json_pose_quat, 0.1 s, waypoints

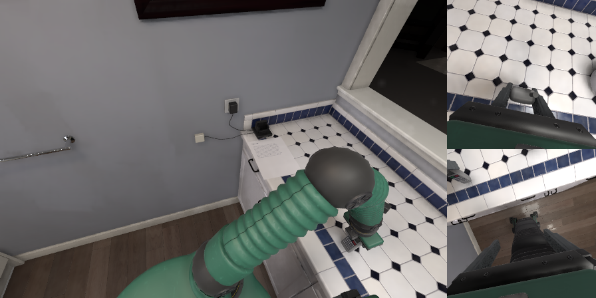R 311 22 239, 0 0 -100, 0 -100 0, 110. L 581 232 98, 46 1 -89, 3 -100 0, 47. Base. Head 77 46. Camera 50 80 820, 15 68 -72, 98 -22 0
{"right": {"position": [0.311, 0.022, 0.239], "rotation": [0.001, 1.000, 0.000, -0.001], "gripper": 0.110}, "left": {"position": [0.581, 0.232, 0.098], "rotation": [0.003, -0.972, -0.017, -0.235], "gripper": 0.047}, "base": [0.000, 0.000, 0.000], "head": [1.349, 0.800]}

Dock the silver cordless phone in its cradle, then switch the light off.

{"left": {"position": [0.581, 0.232, 0.123], "rotation": [0.006, -0.972, -0.021, -0.232], "gripper": 0.037}, "head": [1.340, 0.800]}
